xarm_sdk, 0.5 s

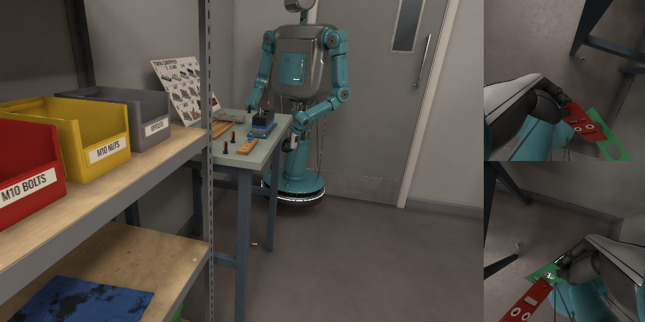R 310 -103 605, 2 77 -64, 2 -64 -77, 0, tips 14 41 123, 23 48 125, 6 50 125. L 313 116 603, 5 -84 -53, -4 -54 84, 0, tips 10 -43 122, 23 -49 124, 9 -54 126. Base. Camera 1688 1211 1210, -64 -67 -37, -73 68 3
right.set_servo_cartesian([310.4, -102.6, 605.1, -130.0, -1.7, -0.2])
right.set_gripper_position(0)
right.move_thumb(14.2, 40.9, 122.9)
right.move_index(22.7, 47.7, 124.7)
right.move_middle(6.3, 49.6, 124.8)
left.set_servo_cartesian([312.9, 116.1, 602.6, 122.3, -3.4, 1.3])
left.set_gripper_position(0)
left.move_thumb(10.5, -42.9, 122.4)
left.move_index(23.0, -49.3, 124.2)
left.move_middle(9.5, -53.9, 125.5)
base.move(0.0, 0.0, 0.0)

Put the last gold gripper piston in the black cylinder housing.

right.set_servo_cartesian([309.9, -101.9, 615.8, -129.7, -1.1, -0.3])
right.move_thumb(20.2, 73.9, 104.9)
right.move_index(18.3, 31.9, 116.8)
right.move_middle(4.7, 36.5, 117.6)
left.set_servo_cartesian([312.1, 116.0, 613.0, 122.4, -3.2, 1.2])
left.move_thumb(23.6, -72.1, 106.3)
left.move_index(18.5, -32.4, 115.0)
left.move_middle(4.5, -38.2, 115.8)
base.move(-0.1, 0.1, 0.0)
